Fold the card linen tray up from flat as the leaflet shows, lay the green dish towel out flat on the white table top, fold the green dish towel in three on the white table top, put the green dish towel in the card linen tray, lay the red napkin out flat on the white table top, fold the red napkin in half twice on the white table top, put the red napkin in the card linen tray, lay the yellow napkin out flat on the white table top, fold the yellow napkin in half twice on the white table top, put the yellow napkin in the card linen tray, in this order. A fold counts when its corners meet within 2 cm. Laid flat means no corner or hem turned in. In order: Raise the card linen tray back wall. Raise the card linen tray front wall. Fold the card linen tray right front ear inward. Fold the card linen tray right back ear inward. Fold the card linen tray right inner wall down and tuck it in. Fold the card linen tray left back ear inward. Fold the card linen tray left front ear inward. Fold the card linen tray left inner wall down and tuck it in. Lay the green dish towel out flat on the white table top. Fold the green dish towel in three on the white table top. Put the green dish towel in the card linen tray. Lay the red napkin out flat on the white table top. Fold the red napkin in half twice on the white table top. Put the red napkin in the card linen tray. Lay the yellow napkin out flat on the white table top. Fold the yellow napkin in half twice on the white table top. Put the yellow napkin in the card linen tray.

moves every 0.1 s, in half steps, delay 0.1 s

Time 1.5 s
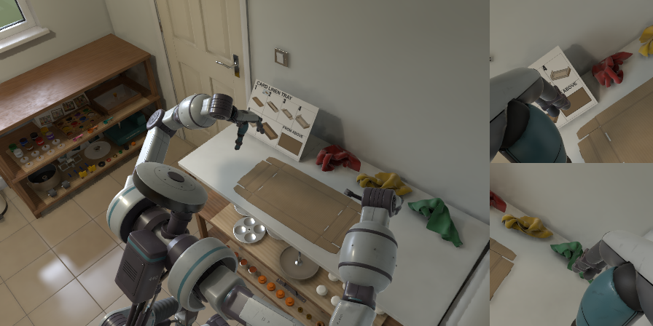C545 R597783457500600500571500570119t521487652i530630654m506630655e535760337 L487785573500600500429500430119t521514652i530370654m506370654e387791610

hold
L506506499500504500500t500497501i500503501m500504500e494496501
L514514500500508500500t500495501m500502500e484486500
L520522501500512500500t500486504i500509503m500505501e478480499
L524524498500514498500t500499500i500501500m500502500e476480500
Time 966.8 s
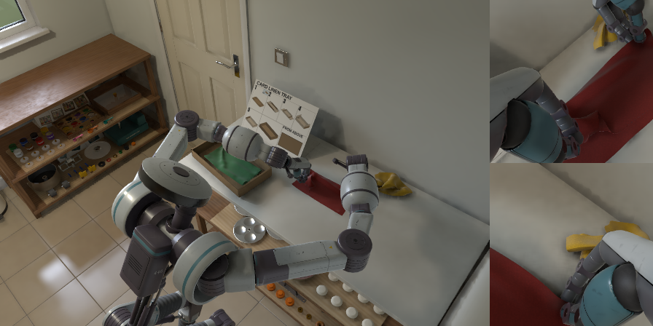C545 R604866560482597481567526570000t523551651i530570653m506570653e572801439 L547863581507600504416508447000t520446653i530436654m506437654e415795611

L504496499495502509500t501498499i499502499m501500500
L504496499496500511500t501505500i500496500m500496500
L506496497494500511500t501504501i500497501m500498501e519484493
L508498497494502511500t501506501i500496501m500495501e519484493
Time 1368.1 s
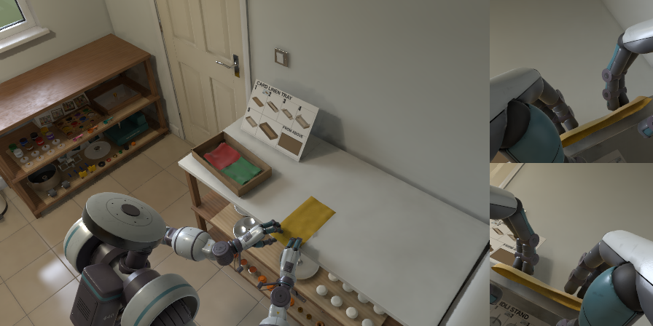C545 R530876493530549582524413543036t521530653i530586654m506586655e480883327 L511876510581548534459587474037t522470653i530413654m506412655e353888535

Lm500503499
hold
L500502502i500501500
Lm500504499
hold
Rm500498499 Lm500503499
R500498502494500503500m500499500 L500498502495500507500m500501500
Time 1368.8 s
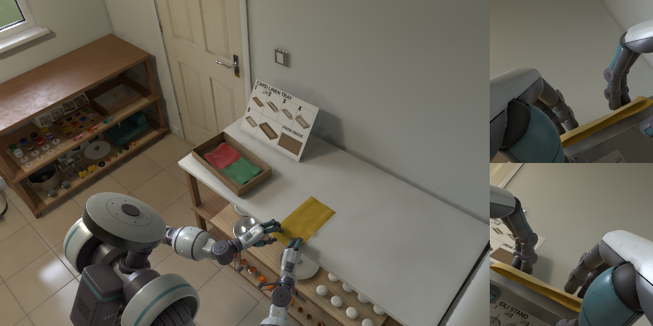C545 R530876493530549582525413543036t521530653i530586654m505586655e481883327 L511876511581548534459587474037t522470653i530414654m506413654e353888535

R501492504487500508500t500504500i500498500m500498500 L502494502490500514500t500497500i500502500
R503488504481500511500t500502500m501500500 L502490502487500518500t500499500m499500500
R502488502477500512500t500504500i500496500m500501500e614374489 L502490502487500520500t500496500i500504500m500499500
R502494500483500509500t500501500i500499500m500498500e578408494 L500492502492500515500t499500500i500501500m500501500
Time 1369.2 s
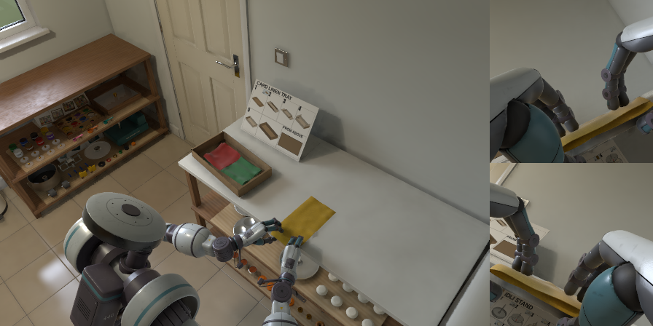C545 R531875494528557577529419550032t521532653i530584654m506586655e494870325 L512875511576558531451581468034t522469653i530416654m506413654e354886537

R500496498t500499500m500499500 L500494500t500496500i500502500m500502500
R498498498t500501500i500498500m500496500 L500494500498500502500t500499500i500502500
R498490498i500498500m500499500 L500490498t500498500m500505500
R498486500t500506499i500496499m500499499 L500486498t500499500m500501500
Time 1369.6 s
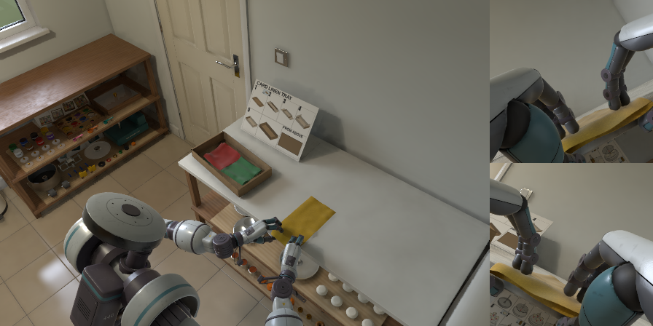C545 R530874493526562574532422554029t521533653i530582654m506584655e504859324 L511874511573562529447578466029t522466653i530418655m506415654e357883540

R498486500t501509498i500494499m500498499 L500486500t500495499i500503499m500502499e505492507
R498486500i500495499 L498484500t500491498i500506499m500502499e505490509
R500502500t500497501i500502501m500499501 L500502500e500502498
Rt499496502i500503501m500501501
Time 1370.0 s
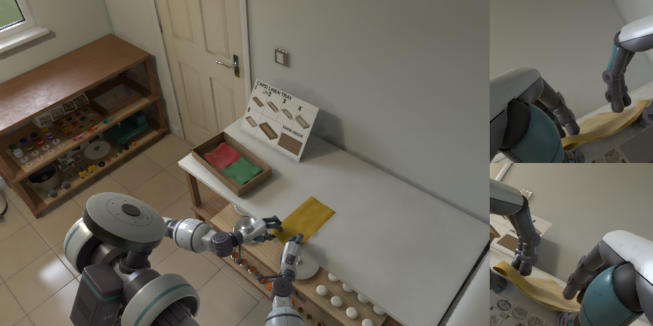C545 R530871493526562574531422554017t522541651i530577653m506582654e505857324 L511871511573562529447578466019t522460652i530423654m506418654e358882541

Rt499500500i500499500m500499500 Lt500497500i500502500m500502500
Rt500508498i500494499m500497499
Rm500496499 Lt500498500i500502499m500502500
Rt500494501i500505501m500500501 Lm500502500
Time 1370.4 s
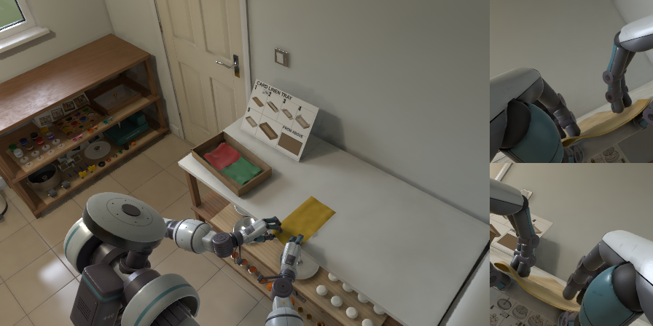C545 R530872493526562574531422554015t522542652i530575654m506580654e505857324 L511872511573562529447578466013t522456651i530425654m506420654e357883540

Ri500507501m500502501 Lt500501500i500501500
Lt500503501i500498501
Rt500497501m500501500 Lt500504501m500499500
Li500498501m500499501
Lt500502501
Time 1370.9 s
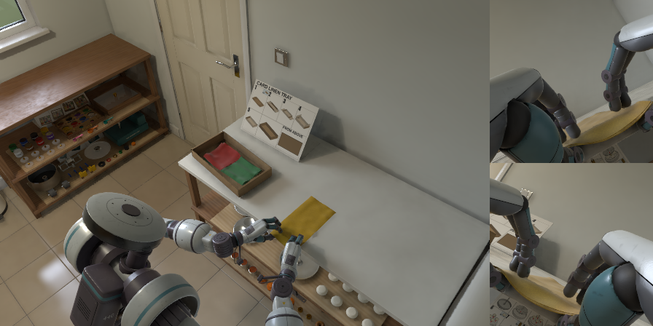C545 R530872493526562574531422554026t521535653i530581654m506581655e505857324 L511872511573562529447578466015t522458652i530425654m506421654e357883540

Lt500502501
Rt500503500i500499500m500498500
R502496500m500499500 L498494500t500501500i500499500
R502492498498500500500t500506498i500497499m500498499 L496488501498500502500i500500501m500502500
R502492498496500503500t500503500i500498500m500497500 L496488501t500499500i501500500m500501500
R500494498t500504500i500496500m500495500 L496490499498500502500t500496499i500503499
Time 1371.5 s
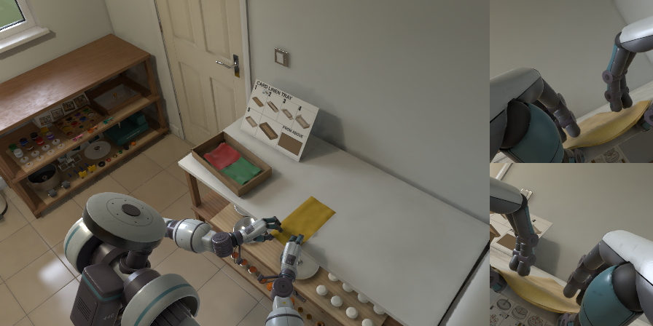C545 R530871493526563574531422555022t521538653i530580654m506580654e506856324 L511871511572563529446577466018t522461653i530423655m506421654e357883540

R500494498498500502500t500502501 L496494499498500502500t500500501i500503500m500501500
R500494498498500500500t500504500i500496500m500495500 L498494498498500502500t500498500i500504500m500505500
R499494496496500501500t500504500i500496500m500495500 L498496498498500502500t500498501
R497496496t500504500i500496500m500495500 L496498499498500502500t500495500i500504500m500505500
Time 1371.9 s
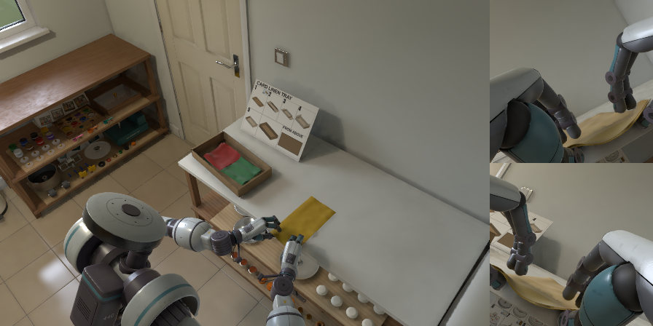C545 R530870492525564572532424556013t522542653i530576654m506575655e508853323 L510870511571564528445576465014t522459653i530427655m506423655e358882541

R497496496498500502500t500504500i500496500m500495500 L496498499499500504500i500504500m500505500
R497498496498500502500t500504500i500496500m500495500 L497498496t500495500i500505500m500505500
Rt500504500i500496500m500495500 Lt500495500i500505500m500505500
Rt500504500i500495500m500495500 Li500505500m500505500
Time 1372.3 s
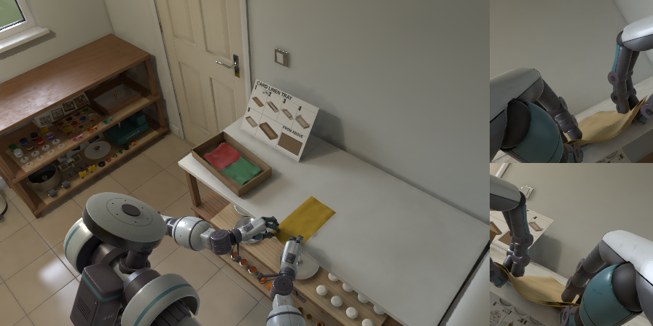C545 R530869492524566571533425557003t522547653i530571654m506568655e509850323 L510869510570566528444574464003t522454653i530432655m506430655e358881542

Rt499504500i500495500m500494500 Lt500495500i500506500m500505500
Rt499505500i500495500 Lt500494500i500507499m500506500
Rt500507499i500494499m500495499 Lt500492499m500506499
Rt500503499i500493499m500497499 Lt500492498i499506498m500502499
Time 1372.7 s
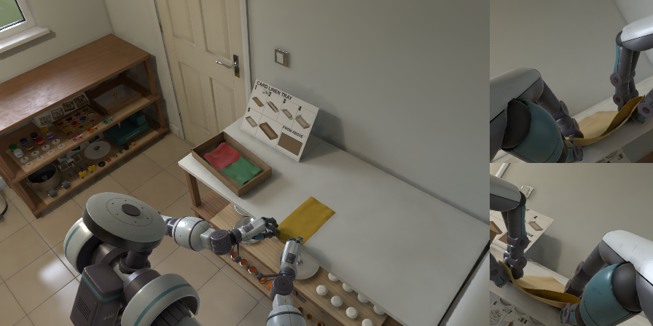C545 R530869492524566571533425558000t521548654i530567655m505564656e509850323 L509869510570566527444574464000t522453655i531434656m506435655e358881542

Rt500508497i500495498m501495498 Lt501487496i499509497m501504498
Rt501513496i500493497m501494497 Lt501483495i499511496m501505497
Rt501516495i499491496m501494497
Rt501517495
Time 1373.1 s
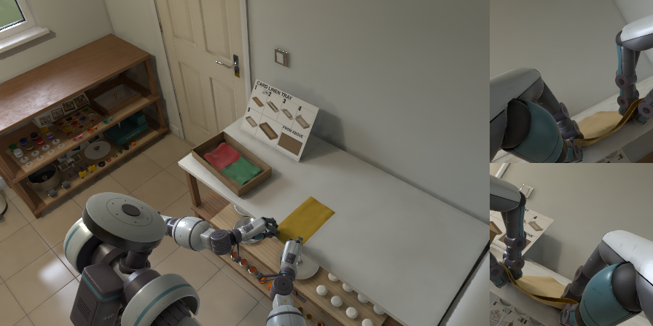C545 R530869492524566571533425558000t521546655i530565655m506563656e509850323 L509869510570566528444574464000t521453655i530436655m506436655e358881542

hold
R500500500498500500500i500493497 L500500500
R506488501496500503500i500493497 L503488504498500502500
R510476502494500503500i500493497 L503476508497500505500
R511472506493500505500i500493497 L505470509495500507500e521474521
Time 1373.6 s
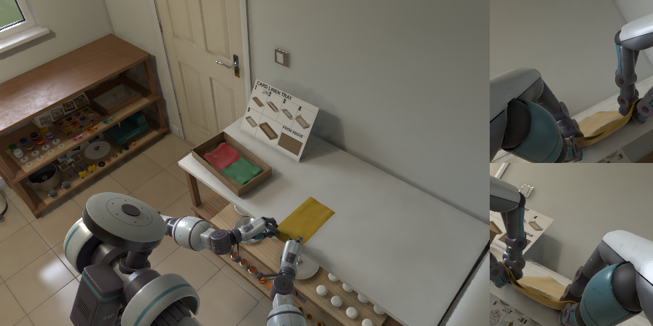C545 R530868492524567571534426558000t521546655i530564655m506562655e510849323 L510868510569567527443574464000t521452655i531435656m506436655e359881542

R509474509491500505500 L505472509493500509500
R511478508489498506500 L507476509492500511500
R511480506489498508500 L507480509492502511500
R511482508487500508500 L510480511492502511500
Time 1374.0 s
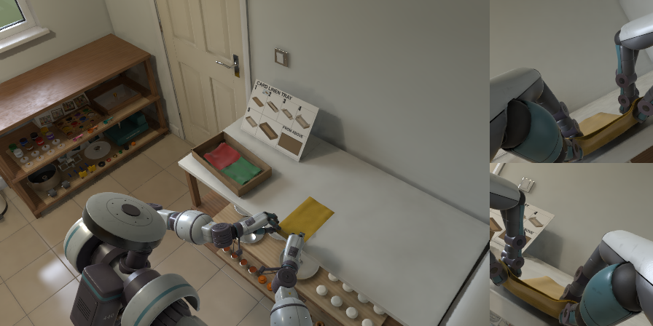C545 R532863493521571567536431563000t521546655i530564655m506562655e516841325 L511863512565572524439569461000t521452655i531435656m506437655e363876546

R512480510487500508500 L510480513492500511500
R514478512487498508500 L510478513492500511500
R516476512487498508500 L512474514490500512500
R518474513485500510500 L515472516490500514500e532462521
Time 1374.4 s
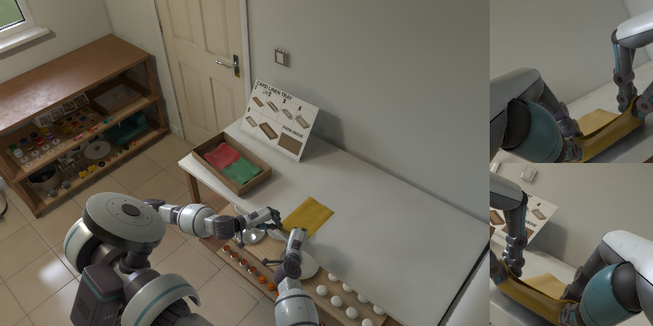C545 R534860495517578561540438568000t521546655i530564655m506562655e521833329 L513860514560578519434561457000t521452655i531435656m506437655e368872549

R519472515485502510500 L517470520490500516500e536458523
R521470517483502511500 L520470523490500516500e538460521
R521472519483500511500 L522470523488500516500e539464516
R523468521483500511500 L524470525488498516500e541462514
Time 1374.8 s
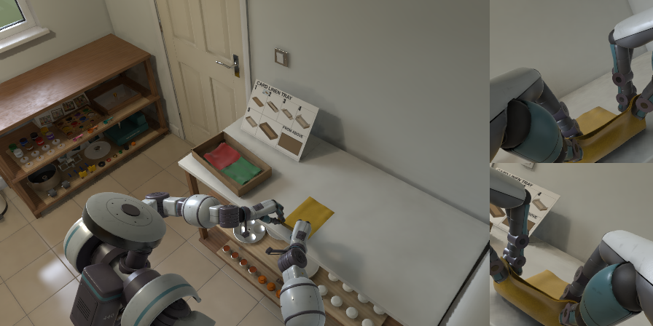C545 R537855498511585552544449574000t521546655i530564655m506562655e526827335 L516855517552585513428551453000t521452655i531435656m506437655e375864552

R523470521483500511500 L524472527488498516500e541460514
R526468522481502511500e525472547 L527472528489498518500
R528472524481502511500e524472551 L527472530489498518500
R531472528481502511500 L529474530489498518500
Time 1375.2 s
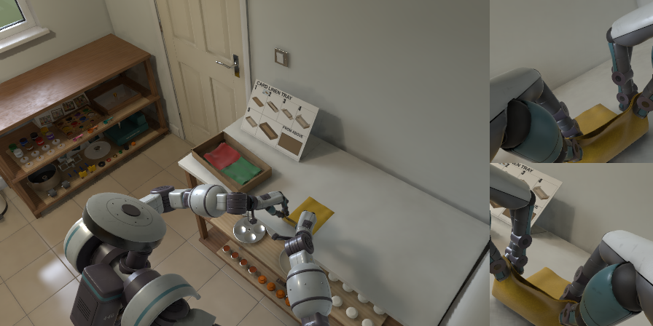C545 R541849502504591542548461579000t521546655i530564655m506562655e531822344 L521849521541591506423538449000t521452655i531435656m506437655e384857555

R531478530481502511500 L529478532489498518500
R531486532481502511500 L529484532489500518500
R531494532482502513500 L529492534486500516500
R531498532482502513500 L530498536486498516500
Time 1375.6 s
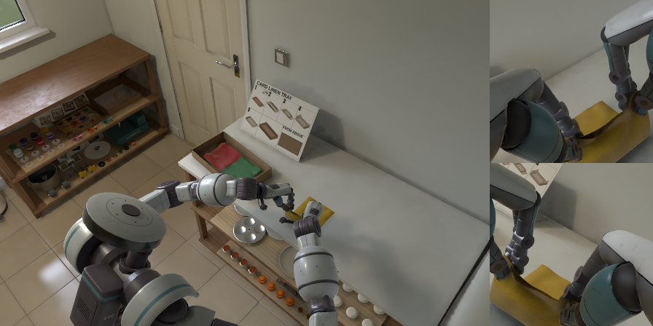C545 R547845508497595530551476582000t521546655i530564655m506562655e535818356 L526845527530596499420524446000t521452655i531435656m506437655e393849556

R533500533484502513500 L532500536486498514500
R533502533484500513500 L532502536486498514500
R533504533484500513500 L534506535486498514500e534474495
R533508533486502512500 L532510538486498512500e532474495
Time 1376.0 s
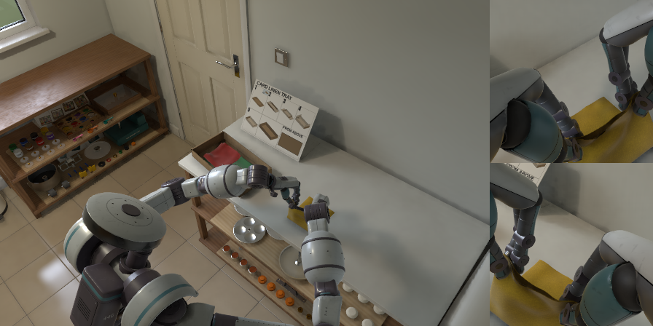C545 R552846514488598519554491584000t521546655i530564655m506562655e538817369 L532845533519598488418509443000t521452655i531435656m506437655e400845554

R533516531488504512500 L532518538488498512500
R535526531490502512500e502496554 L530526538487498510500
R535530531490502512500 L530530536489496510500
R532532527489502510500 L527534532489496510500
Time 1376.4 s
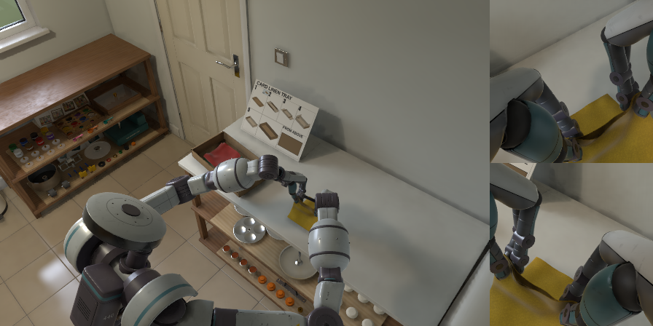C545 R559849520479597510555504584000t521546655i530564655m506562655e539817381 L539849539510597479419496442000t521452655i531435656m506437655e406841553

R530528524489502510500 L527532530491498509500
R528526522491502507500 L525530529491500507500
R523526521493502507500 L523526529493498505500
R521528521495500505500 L520526527495498505500
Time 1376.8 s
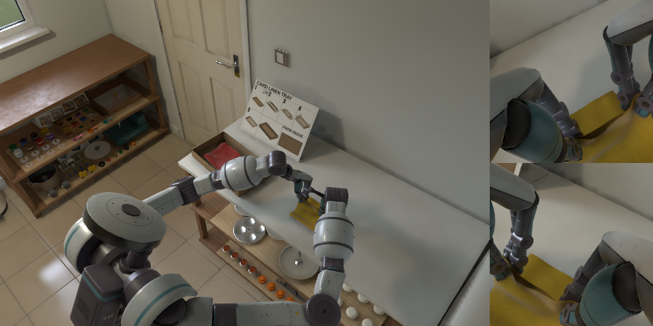C545 R564855525471596503555514582000t521546655i530564655m506562655e538817392 L544855545504596471420486442000t521452655i531435656m506437655e412839549

R523528519493500505500 L520524523495500507500
R523526519492500503500 L519526521495500507500
R521524519492500503500 L519526521497500507500
R521522517494500503500 L518526524497498505500
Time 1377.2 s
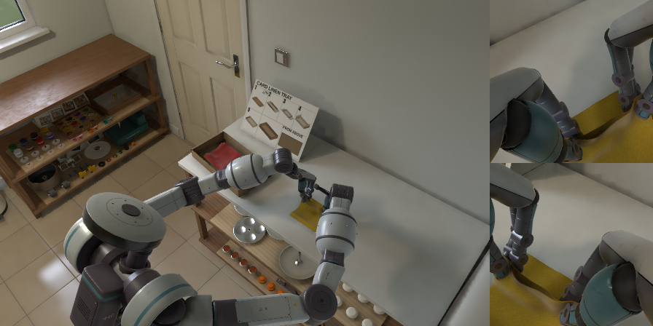C545 R568860530467594498554521581000t521546655i530564655m506562655e537818401 L548860549499594467421479443000t521452655i531435656m506437655e417837547

R517520518496500501500 L517522522499498504500
R512514510498500500500 L510514515
L503506508
hold
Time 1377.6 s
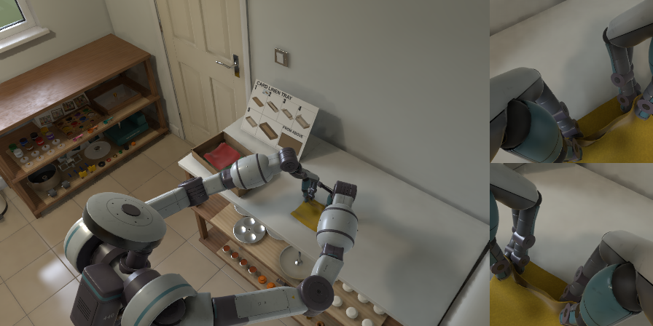C545 R571864533465593495554524581000t521546655i530564655m506562655e535819408 L552864552496593465422475443000t521452655i531435656m506437655e422835544

hold
L498502502500500500500
hold
R502502502 L501504504
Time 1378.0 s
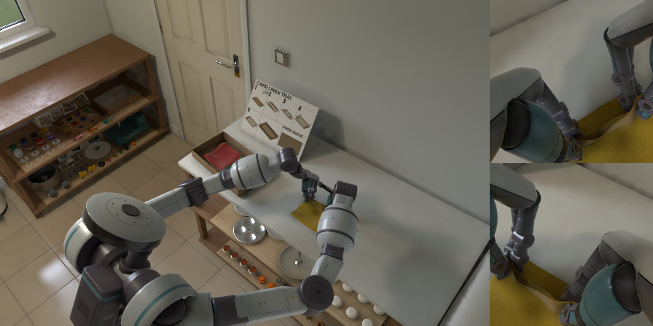C545 R571864533465594495554524581000t521546655i530564655m506562655e535819408 L552864552497594465422476443000t521452655i531435656m506437655e421835544

R503504504 L503504504
R503504504 L505504505
R503504504i499496499 L505504505t501485495
R503504506502500498500t501513496i499497498m500499498 L505504503502500498500t501489496i499508497m500501499
